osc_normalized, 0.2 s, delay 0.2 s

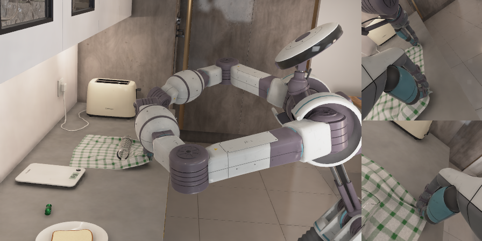R 683 -403 29, 0 1 -100, 4 -100 -1, 0, tips 20 58 149, 30 69 153, 6 67 151. L 671 -131 63, 1 -3 -100, -11 99 -3, 0, tips 23 -50 152, 32 -66 155, 6 -61 152. Camera 523 1632 726, 2 -96 -28, -100 -4 7

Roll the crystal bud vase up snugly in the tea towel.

[0.012, 0.001, 0.053, -0.007, 0.000, 0.000, 1.00, 0.000, 0.000, 0.000, 0.000, 0.000, 0.000, 0.000, 0.000, 0.000, 0.000, 0.000, 0.000, 0.000, 0.000, 0.000, 1.00, 0.000, 0.000, 0.000, 0.000, 0.000, 0.000, 0.000, 0.000, 0.000]
